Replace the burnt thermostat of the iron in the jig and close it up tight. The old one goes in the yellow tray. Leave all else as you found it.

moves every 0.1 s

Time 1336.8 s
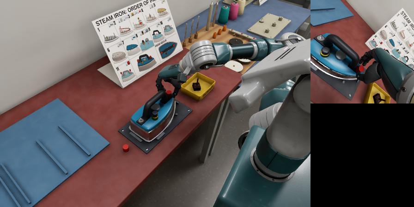C547 R512652409500600500414500552029t515524624i523569626m506569625r490540566l479539560e613613418

hold
Rt500505500i500494500m500495500
hold
Rt500505500i500494500m500495500
Rt500499500i500494500m500495500
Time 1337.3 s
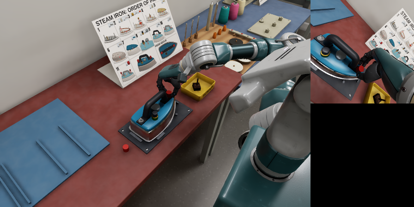C547 R512652409500600500414500552021t515528624i523563626m506564625r490540566l479539560e613613418

Ri500494500m500495500
Ri500493500m500495500
Ri500493500m500495500
Ri500498499m500495500
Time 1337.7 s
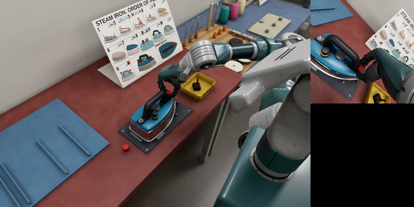C547 R512652409500600500414500552016t515526624i524556627m506558626r490540566l479539560e613612418

Rm500495500
Rt500502500i500498499m500499500
R501500498501501500500t501512498i498490498m500495497r500500499l500500499
R501500498501503500500t502521495i497486496m499491495r500500497l501500497
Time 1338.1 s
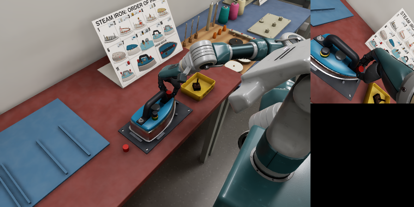C547 R512652409500600500415500552013t515527624i524556626m506555626r490540566l478539560e613612418

R500500499500505500500t502522493i497485494m499489494
R501500499500505500500t502524491i496484493m499488493r500500497l501500497
R501500499500505500500t503521493i496487495m500491495r500500497l500500498
R500500499500504500500l500500498
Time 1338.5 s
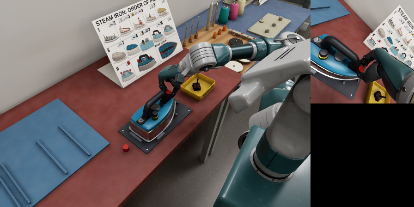C547 R512652409500600500419500558010t514529624i524554626m506554625r490540562l479539556e612612418

R500500499500504500500i496486494r500500497l500500498
R500500498500505500500l500501498
R501500498500505500500r500501497l500501498
R501500498500504500500l500501498
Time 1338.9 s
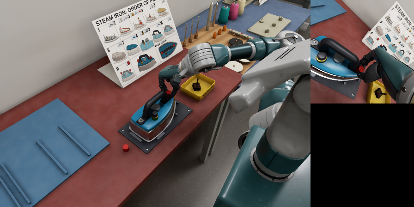C547 R512652409499600500423500563011t513529624i524554626m506555625r490540559l479540553e611611419

R501500499500505500500r500501498l500501498
R501500499500505500500t505524491i496485493m499489494r500501498
R501500499500505499500t506527490i496483493m499488494l500501499
R501500498500505499500t507530489i495482492m499486493r500501499
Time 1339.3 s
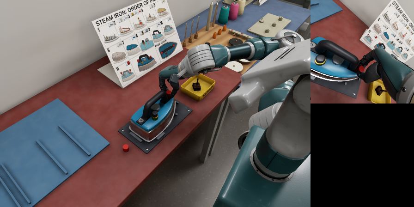C547 R512652409500600500427500569010t513529624i526553626m507555625r490542556l478541551e609610419

R501500498500505500500r500502499
R500500498500504500500t504525491i493489496m498487494
R499501498500504500500t503523491
R499501498500505500500t503521493m497488495
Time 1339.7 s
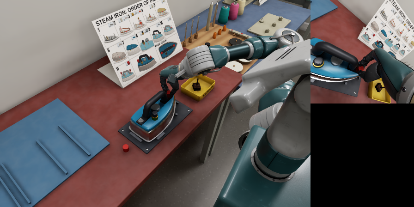C547 R513652409499600501432499574003t513534623i525550626m508553625r490543555l478542551e608609420

R500501499500505500500t505524491i495485494m497487494
R501501499499504499500t507527489i495484493m498486493
R501501500499504499500t509529487m500486492
R501500500500505500500t508529488i494485493m503487493
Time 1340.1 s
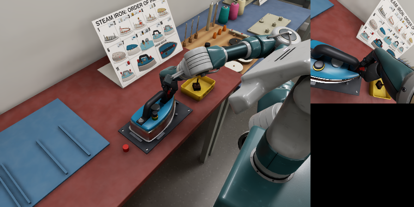C547 R513652408500600500437500578000t511536623i525548625m502548623r490543556l478542551e605608421

R499501501500505501500m502488494
R499501501500505500500i492485493
R498500499500500500500t507527488i491485493m499487493
R496505502t504524489i489481492
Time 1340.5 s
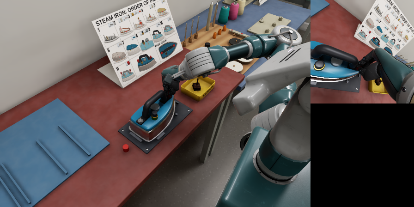C547 R514650407500600502440499580000t516546620i526547625m505537618r490543556l478542551e604607421

Rt502517492i494489494m500501500
Ri495491495m500500501
Rt504517492
Rt504516493i496493497
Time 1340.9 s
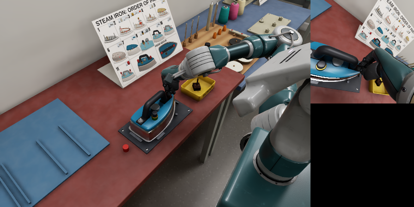C547 R513649406499600501439499580000t513546620i522541622m504535617r490543555l478542551e605608421

R497507507t504511496i498495498m501504503
R497506507t504507498i499497499m501506504
R497504505t503505499i499500500m501507504
R498503505t502503500m501508505
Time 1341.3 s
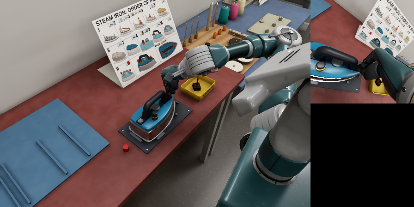C547 R513649407500600500440500580000t514545620i522540622m505535617r490543555l478542551e604608421

R498501505t503502500i500501500
R499499505t503501500
R499498505t503500501i500501501m501509506
R499497504t502499501
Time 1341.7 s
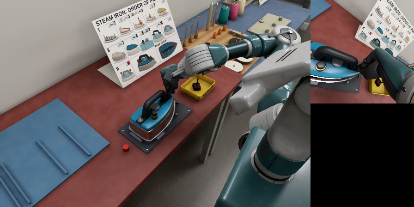C547 R513649407500600500440500580000t513545621i522540622m505535617r490543555l478542551e605608421

R499497504
hold
Ri501501501
hold
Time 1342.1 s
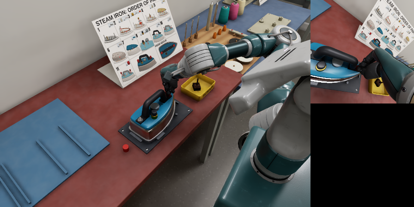C547 R513648407500600500440500580000t514546621i522541622m505535618r490543555l478542551e605607421

Rt502498501
Ri500502501
R499497502
R499497501
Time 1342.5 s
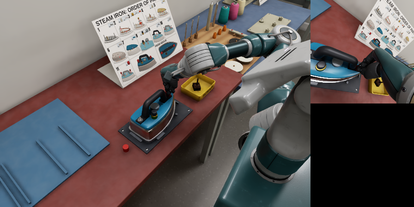C547 R513648407500600500440500580000t514546621i522542622m505536618r490543555l478542551e605607421

R500497501
R500496501
R499495501
hold
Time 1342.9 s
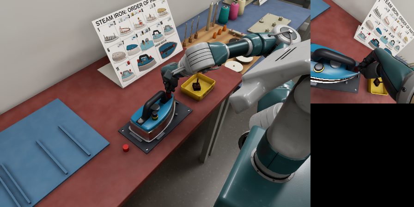C547 R513647408500600500440500580000t514547621i522544623m505537619r490543555l478542551e604607421

R499497499t502498501i500503501m501510505
R500496498
Ri500502500
R500498498
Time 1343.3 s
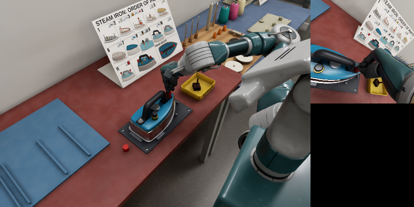C547 R513646408500600501440499580000t514548621i522545624m505538618r490543555l478542551e604607421

hold
hold
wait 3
R501500499
hold
